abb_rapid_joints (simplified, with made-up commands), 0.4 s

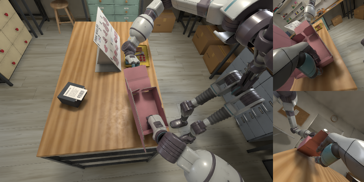R joints 97 71 -106 102 13 53 49, 580 -215 911, 13 79 -60, 10 59 80, 18, tips 22 45 153, 30 89 160, 6 78 154. L joints 65 50 -51 114 89 -65 -42, 573 103 857, 0 -10 -100, -2 99 -10, 19, tips 22 -36 153, 30 -75 154, 6 -75 152. Torso joints 458. Base. Camera 774 295 1574, -21 -52 -83, -96 29 6
T_ROB_R: MoveAbsJ [96.6,71.0,-106.5,102.0,13.3,52.9,48.6], v10, fine, tool0;
T_ROB_R: g_MoveTo 17.9;
T_ROB_R: Set_thumb [21.7,45.5,152.9];
T_ROB_R: Set_index [30.2,89.3,159.5];
T_ROB_R: Set_middle [5.5,78.2,154.5];
T_ROB_L: MoveAbsJ [64.5,50.3,-51.2,114.2,88.6,-64.8,-42.5], v10, fine, tool0;
T_ROB_L: g_MoveTo 18.6;
T_ROB_L: Set_thumb [21.9,-36.1,153.2];
T_ROB_L: Set_index [30.0,-75.5,153.5];
T_ROB_L: Set_middle [6.4,-74.6,152.4];
Set_torso [458.5];
Set_base [0.0,0.0,0.0];

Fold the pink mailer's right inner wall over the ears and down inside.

T_ROB_R: g_MoveTo 13.7;
T_ROB_R: Set_thumb [21.5,45.3,152.9];
T_ROB_R: Set_index [30.3,93.8,159.5];
T_ROB_R: Set_middle [6.4,68.0,153.1];
T_ROB_L: MoveAbsJ [67.0,48.2,-53.6,114.7,83.7,-67.8,-37.7], v30, fine, tool0;
T_ROB_L: g_MoveTo 56.8;
T_ROB_L: Set_thumb [21.7,-17.6,152.0];
T_ROB_L: Set_index [29.9,-95.4,154.4];
T_ROB_L: Set_middle [5.7,-96.5,154.0];
